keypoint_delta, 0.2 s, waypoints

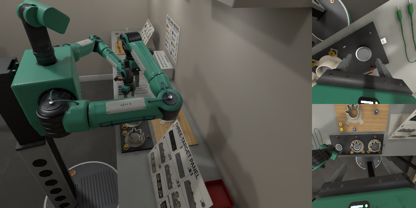R -100 532 876, 0 100 0, 34 0 -94, 110. L -163 829 1098, 0 100 0, 44 0 90, 76. Base. Camera 900, 2 62 78, 100 -3 0

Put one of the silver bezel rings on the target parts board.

R500500500501500499501500499 L499509501504500498497500501 B500500500
